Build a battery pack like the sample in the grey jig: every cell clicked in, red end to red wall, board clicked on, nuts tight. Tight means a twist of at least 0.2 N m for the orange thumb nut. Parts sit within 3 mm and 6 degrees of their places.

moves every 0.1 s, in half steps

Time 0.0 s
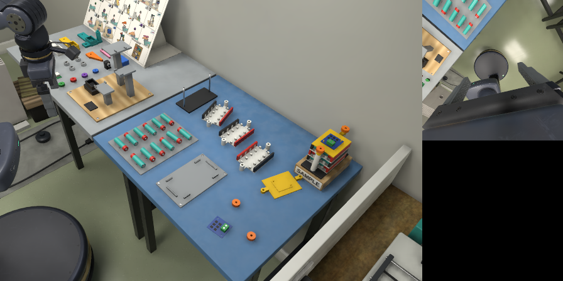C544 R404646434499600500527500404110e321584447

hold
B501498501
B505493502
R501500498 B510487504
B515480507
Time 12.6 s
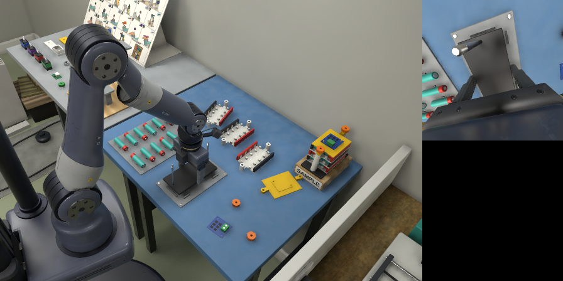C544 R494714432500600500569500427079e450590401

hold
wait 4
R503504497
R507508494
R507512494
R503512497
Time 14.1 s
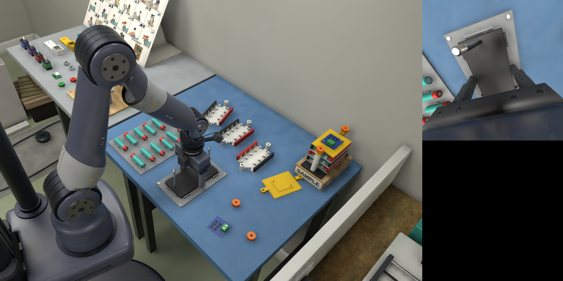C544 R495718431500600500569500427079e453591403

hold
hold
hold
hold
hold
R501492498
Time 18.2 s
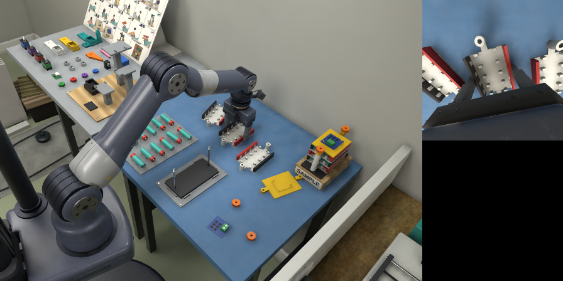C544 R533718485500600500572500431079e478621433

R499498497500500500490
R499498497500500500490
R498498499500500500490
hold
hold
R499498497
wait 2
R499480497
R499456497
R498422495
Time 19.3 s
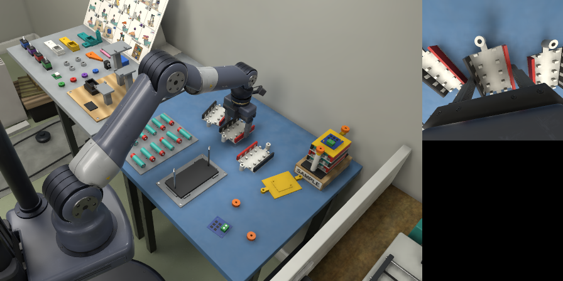C544 R533712485500600500572500431079e477620432

R494398489
R476394466
R456410440500502500500
R441442418
R432470404500502500500
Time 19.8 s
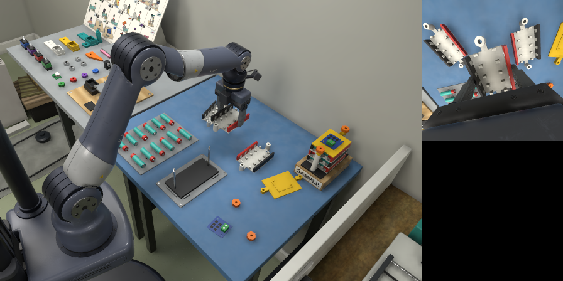C544 R523691471500600500571500430079e465603420

R428486398499502502500
R426488394497504501500
R428488398
R427488397500502500500
R428490399500502500500
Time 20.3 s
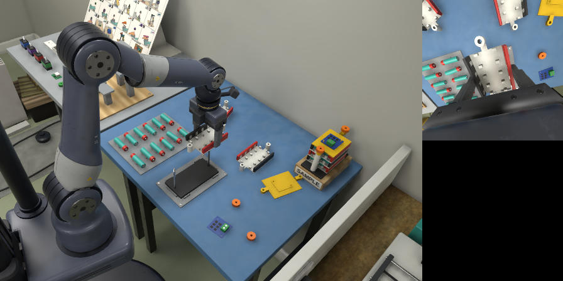C544 R504687444501600500570500428079e446588400

R435496409499504502500
R453506432
R472512460
R488510482
hold
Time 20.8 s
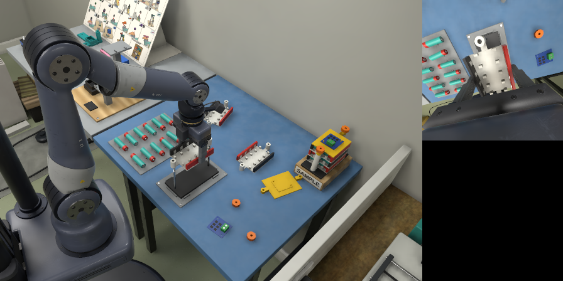C544 R495689431500600500569500427079e435585391

hold
hold
hold
hold
hold
R500500500
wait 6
R503508499
R503516499501500498500
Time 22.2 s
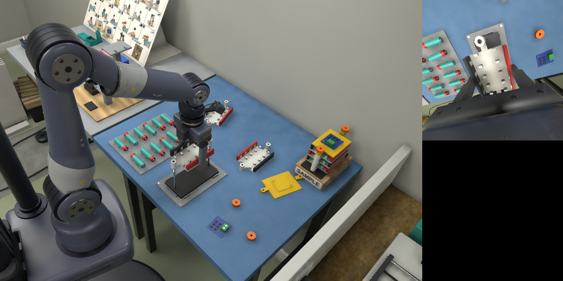C544 R495691431500600500569500427079e436585391

R502518501
R500518500
R501518498
R501516498
R498508499
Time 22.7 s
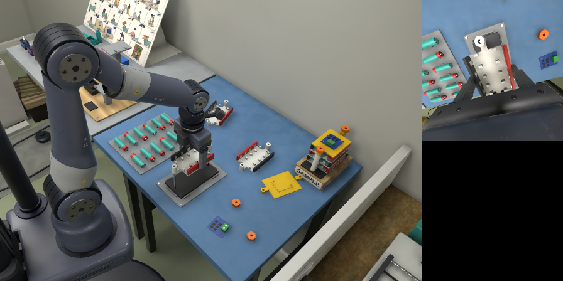C544 R495695431500600500569500427079e439586393

R498502499
hold
hold
R501514498
R501530498
R500552500
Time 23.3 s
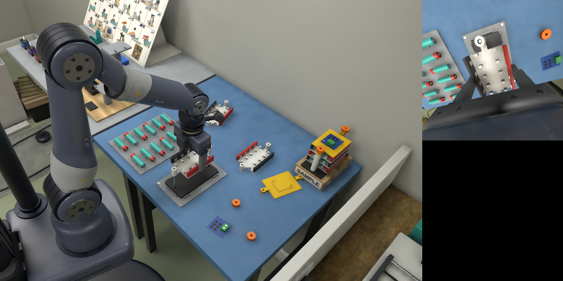C544 R495699431501600500569500427079e440586394

R500568500
R500564500
R501550498
R499532497
R498520499
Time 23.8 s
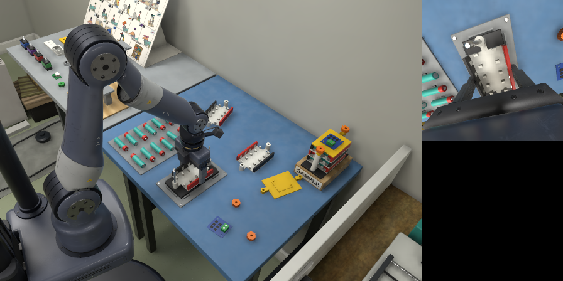C544 R495713431501600500569500427079e450589401

R498510499
hold
hold
R501502498500500500517
hold
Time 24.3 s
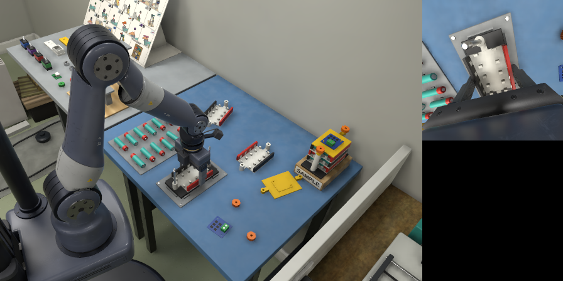C544 R495714431500600500569500427085e451590401

hold
hold
hold
hold
R498490499
R498474499
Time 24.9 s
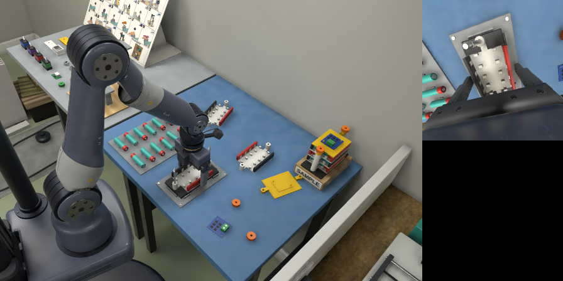C544 R495713431500600500569500427096e450590401

R497450503500494500500
R490422509500484500500
R476422520500468500460
R459454535500446500460
R452486547500432500460
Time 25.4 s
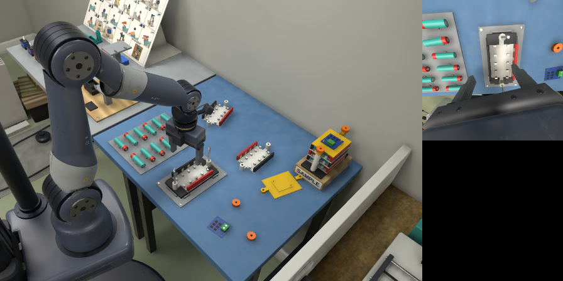C544 R489698438501600500588500452079e439586395

R448510550500426500460
R450522546500428500460
R450526546499428502466
R449528548499426502500
R449526548500426500500
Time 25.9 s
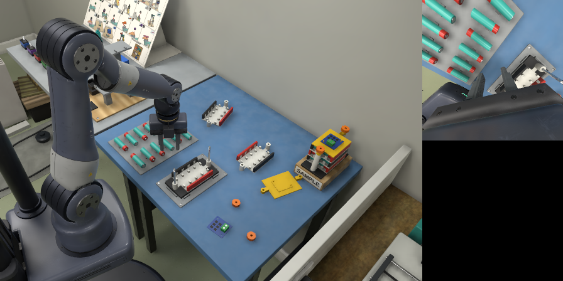C544 R475704451500600499598500519034e438587401

R449526548500428500500
R453524545500432500500
R461520535502444501500
R472514525502460501500
R486508513502478501500
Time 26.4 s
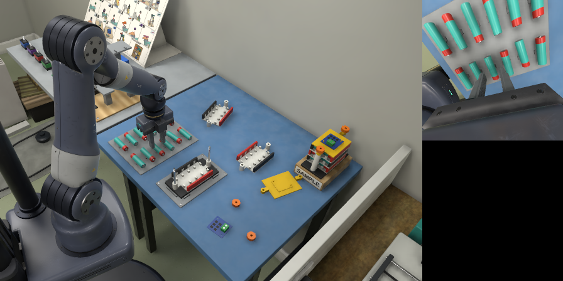C544 R465710461501600500576500565031e438589409

hold
R498500499500498500500
hold
hold
hold
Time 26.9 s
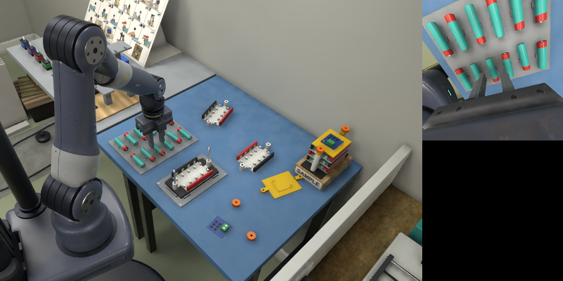C544 R464710461501600500575500566031e437589410

R502510496500498500500
R500522496500494500500
R499528497500494500500
R499526497500496500469
R501516498
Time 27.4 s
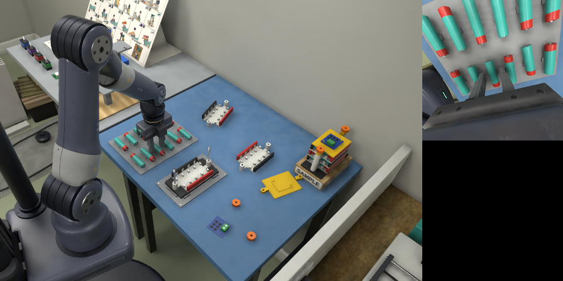C544 R464716461500600499572500569027e439591414

hold
hold
hold
hold
R502496496
R507486490
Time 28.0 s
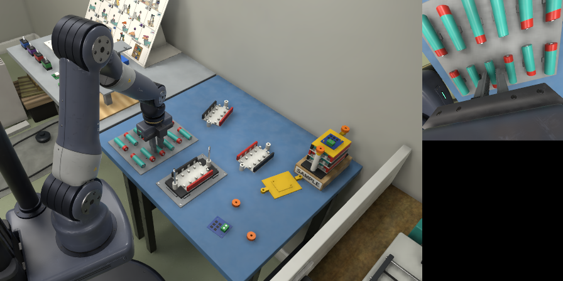C544 R464716460501600499572500569017e440591414

R518474477
R541462455
R562456431
R572456418500502500500
R577460411
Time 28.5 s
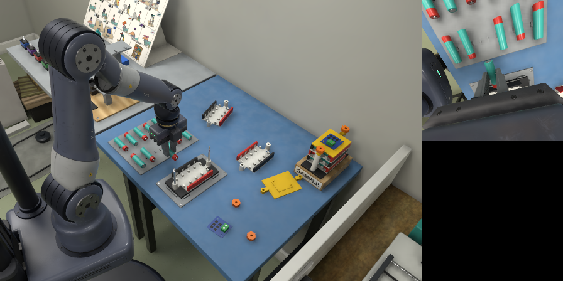C544 R479705445500600500573500569017e439587401

R580472410
R574486419
R554504440
R530518465
hold
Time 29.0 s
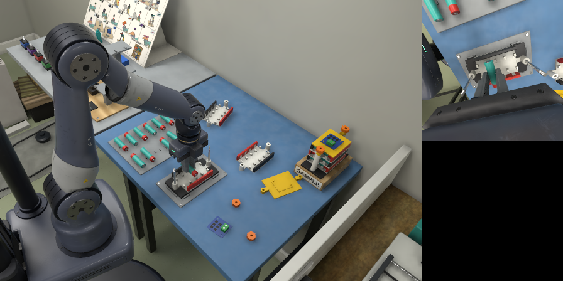C544 R493705429500600500573500569017e442587396

R502504494
hold
hold
R500500500
hold
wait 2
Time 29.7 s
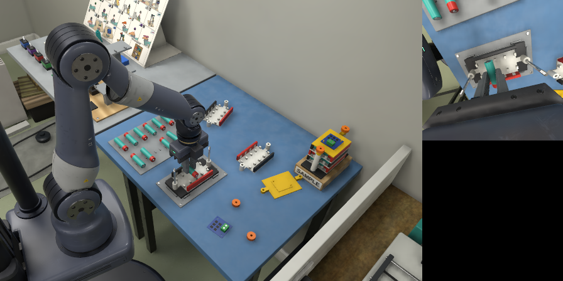C544 R493705429500600500573500569017e443587396

R497510501
R497522501
R497528501
R500528500
R500526500
